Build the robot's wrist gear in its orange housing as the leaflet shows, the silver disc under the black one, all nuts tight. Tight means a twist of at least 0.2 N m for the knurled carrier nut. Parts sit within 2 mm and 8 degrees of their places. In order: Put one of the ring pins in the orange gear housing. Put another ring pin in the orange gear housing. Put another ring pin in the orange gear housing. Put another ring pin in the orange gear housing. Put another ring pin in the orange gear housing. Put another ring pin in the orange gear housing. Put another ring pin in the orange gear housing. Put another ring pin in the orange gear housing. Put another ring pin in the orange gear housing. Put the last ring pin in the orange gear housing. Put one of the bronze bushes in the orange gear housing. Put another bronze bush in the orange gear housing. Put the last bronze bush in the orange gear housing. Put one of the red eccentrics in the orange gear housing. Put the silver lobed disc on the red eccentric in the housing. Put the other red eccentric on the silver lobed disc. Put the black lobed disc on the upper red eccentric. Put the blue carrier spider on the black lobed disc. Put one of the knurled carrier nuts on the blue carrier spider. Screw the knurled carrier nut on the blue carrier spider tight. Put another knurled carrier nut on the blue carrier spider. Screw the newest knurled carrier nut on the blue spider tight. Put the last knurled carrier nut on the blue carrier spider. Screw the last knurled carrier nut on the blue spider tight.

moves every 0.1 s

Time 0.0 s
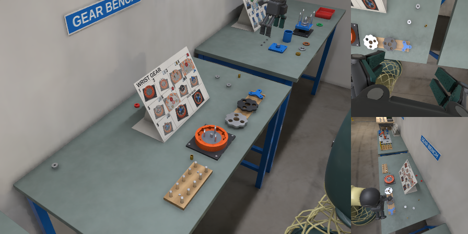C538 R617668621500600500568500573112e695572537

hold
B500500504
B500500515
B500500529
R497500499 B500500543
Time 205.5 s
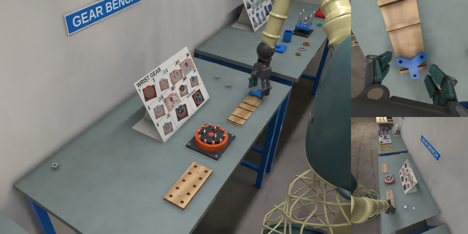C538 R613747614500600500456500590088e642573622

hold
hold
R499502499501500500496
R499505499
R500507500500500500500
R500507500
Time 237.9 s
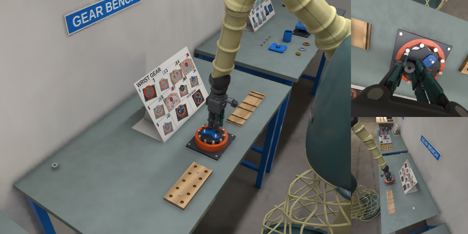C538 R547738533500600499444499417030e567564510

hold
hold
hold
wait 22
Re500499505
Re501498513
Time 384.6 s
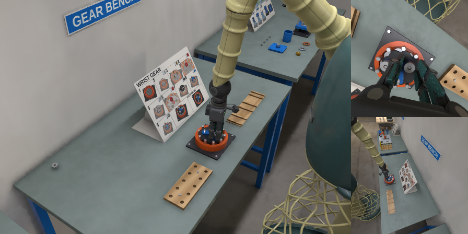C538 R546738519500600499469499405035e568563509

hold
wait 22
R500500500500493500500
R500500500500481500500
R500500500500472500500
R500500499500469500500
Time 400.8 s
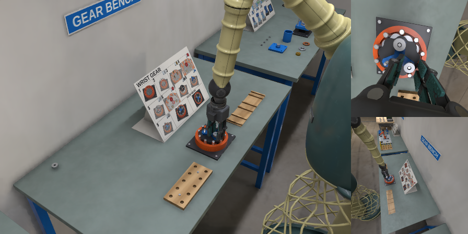C538 R546738519501600500579499438035e568562520

R500500500500470500500
R500500500500470500500
R500500500500470500500
R500500499500470500500
R500500499500470500500
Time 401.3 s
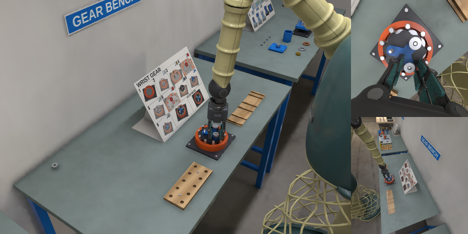C538 R546739519501600500600499492035e567563523

R501500500500470500500
R501500500500470500500
R500500500500470500500
R499499500500470500500
R499499500500470500500
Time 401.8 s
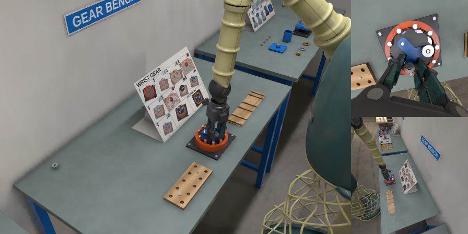C538 R546738519501600501588499548035e568563526

R500500500501470500500
R501500500501470500500
R500500499500470500500
R500500500500469500500
R500500501500470500500
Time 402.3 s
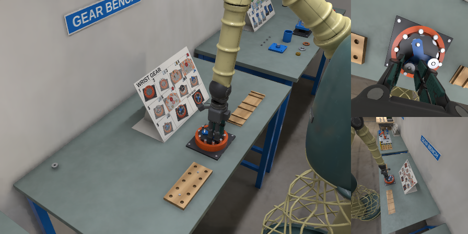C538 R546739519500600502547498588035e567563528

R500499500500476500500
R500499499500488500500
hold
hold
hold
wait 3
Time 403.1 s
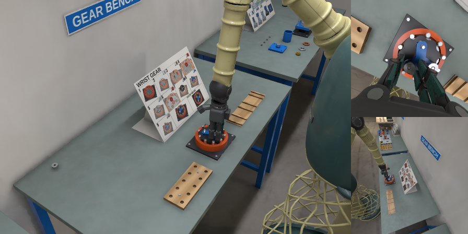C538 R546738519500600502532498595035e568563530

R500500500500500500465
hold
hold
R500500500
hold
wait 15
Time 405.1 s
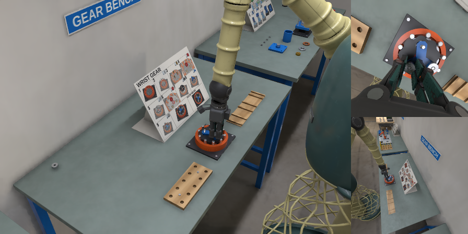C538 R546738519500600502532499595022e568563531

R500500500500506500500
R500500500500520500500
R500500500500530500500
R500500500500533500500
R500500499500534500500
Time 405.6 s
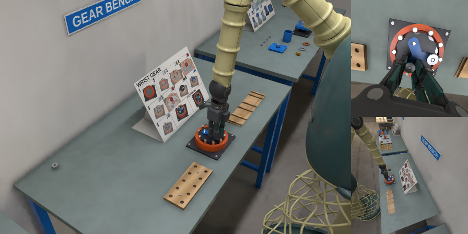C538 R546738519500600501570499571022e568563527

R500500499500534500500
R500500499500533500500
R500500500500533500500
R500500500500533500500
R500500500500533500500
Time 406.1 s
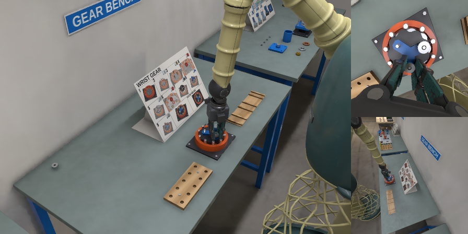C538 R546738519501600501599499515022e567563523

R500500500500532500500
R500500500500532500500
R500500500500533500500
R500500500500533500500
R500500500500532500500
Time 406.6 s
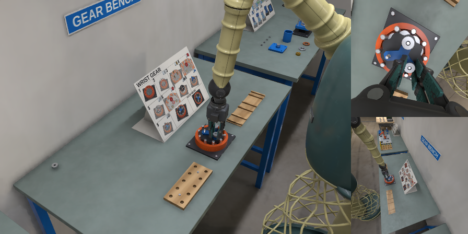C538 R546739519501600500589499454022e567563519

R500500500500532500500
R501500500500533500500
R501500500500534500500
R501500499500533500500
R500500499500533500500
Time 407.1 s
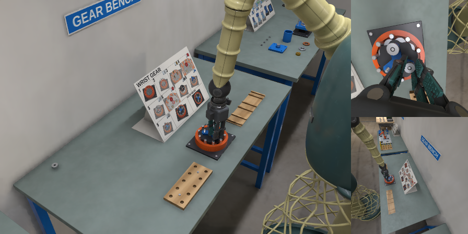C538 R546739519501600499545499410022e568563516

R500500499500533500500
R500500499500533500500
R500500500500534500500
R500499500500534500500
R500499500500534500500
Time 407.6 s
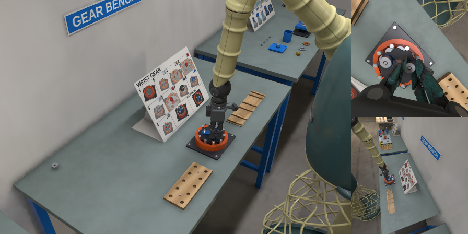C538 R546739519500600499481499402022e568563511

R500499500500523500500
hold
R500499500500501500500
hold
R500499500500500500515e501502481
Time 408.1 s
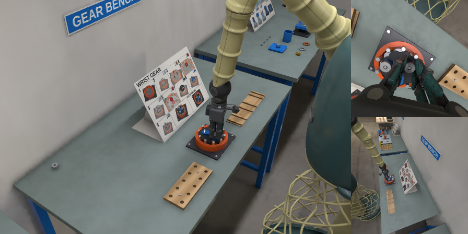C538 R546739519500600498468499405022e568563509

R500499500500500500513
hold
hold
hold
hold
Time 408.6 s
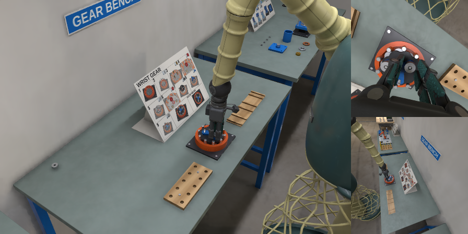C538 R546738519500600499468499405035e568563505

hold
hold
hold
hold
hold
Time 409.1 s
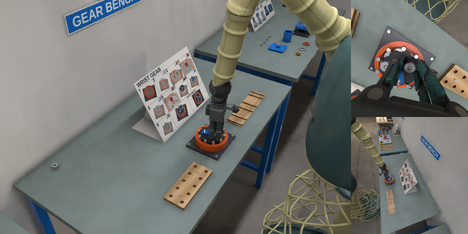C538 R546738519500600499468499405035e568563504

R500500499500500500465
hold
hold
hold
hold
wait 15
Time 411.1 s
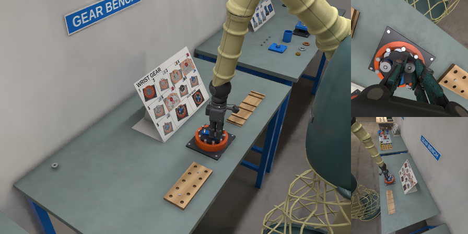C538 R546738519500600499468499405022e568563504

R500500500500500500515
R500500500500500500513
hold
hold
hold
hold
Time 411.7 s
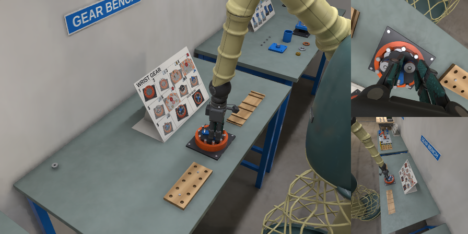C538 R546739519500600499468499405035e568563504

hold
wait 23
Re500499504
Re500499511
Re499498515
Re499498514
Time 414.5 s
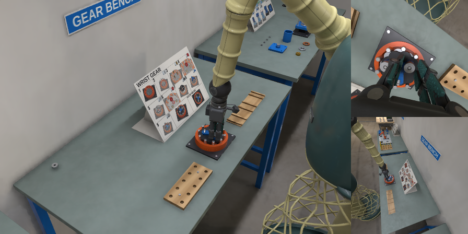C538 R546738519500600499468499405035e568563508

Re500499513
Re500499512
Re500499511
hold
hold
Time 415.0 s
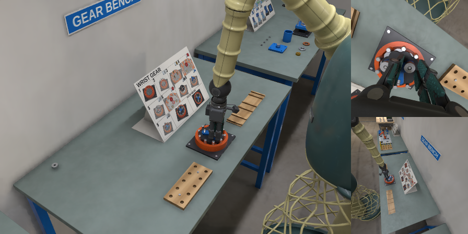C538 R546739519500600499468499405035e568563514

hold
R500500500500496500500
R500500500500485500500
R500500500500474500500
R500500500500470501500
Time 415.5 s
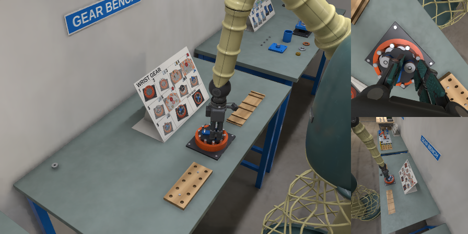C538 R546739519500600499495499400035e568563515

R500500499500470501500
R501500500500469500500
R500499500500469500500
R500499499500470500500
R500500499500470500500
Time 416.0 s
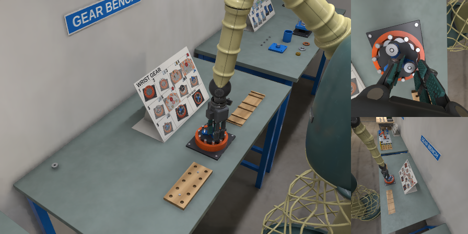C538 R546738519500600499551499414035e568562518

R500500500500470501500
R500500500500470501500
R501500500500470500500
R501500500500470500500
R500500500500470500500
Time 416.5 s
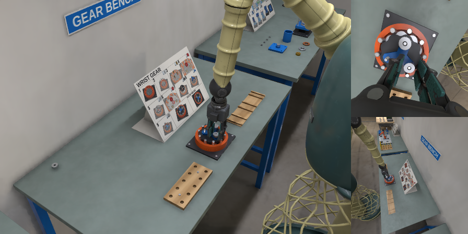C538 R546739519500600499590499456035e568562522

R500500500500470500500
R500500500500470501500
R500500500500470501500
R500500500500470500500
R500500499500470500500
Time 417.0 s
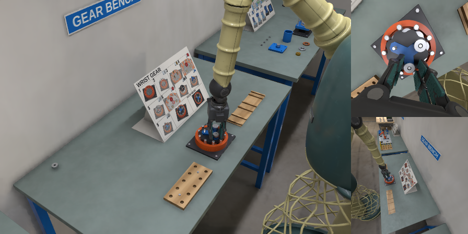C538 R546739519500600499599500512035e568563525

R500500499500470500500
R500499500500470500500
R500499500500470501500
R500500499500470501500
R500500499500470500500
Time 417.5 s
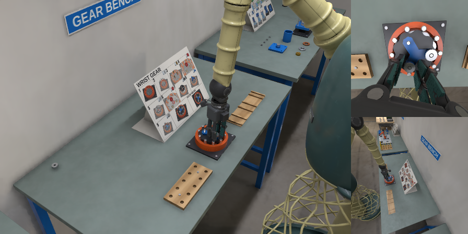C538 R546739519500600499576501565035e568563529

R500500500500470500500
R500500500500469500500
R501500500500470500500
R500499500500474501500
R500499500500485501500
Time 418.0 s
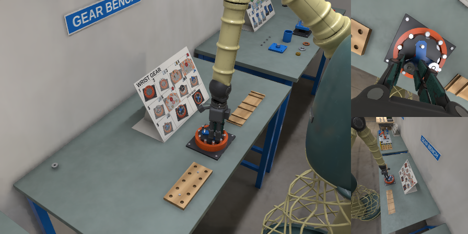C538 R546738519500600499533501594035e568563534

hold
R500500499
hold
hold
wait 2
R500500500500500500465
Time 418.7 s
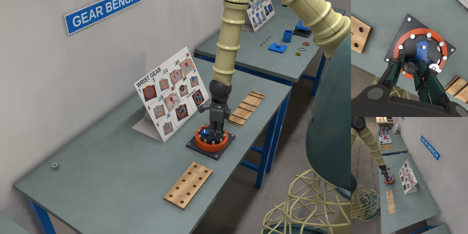C538 R546739519500600499532501595035e568563534

hold
hold
hold
hold
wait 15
R500500500500502500500
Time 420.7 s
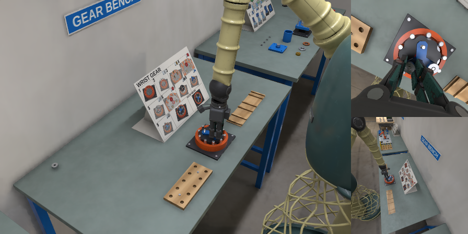C538 R546739519500600499532501595022e568563534

R500500500500508500500
R500500500500513499500
R500500500500515499500
R500500500500515500500
R500500500500515500500
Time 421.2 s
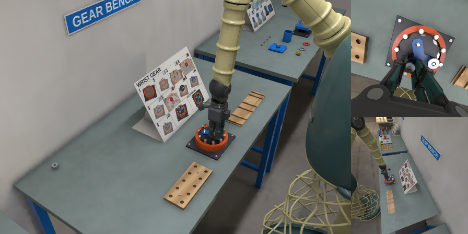C538 R546739519500600499555501584022e568563532

R500500499500516500500
R500500499500516500500
R500500499500515500500
R500499500500515500500
R500499500500515499500
